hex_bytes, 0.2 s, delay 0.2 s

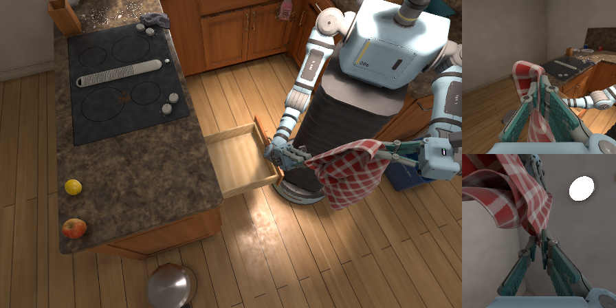R 214 684 312, 22 -83 -51, -33 -56 76, 9. L 351 540 273, -92 26 28, 31 7 95, 3. Camera 1970, 0 90 44, 100 0 0

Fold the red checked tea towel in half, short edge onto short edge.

800800800800800800EBD8317FB7C6800800800FFF
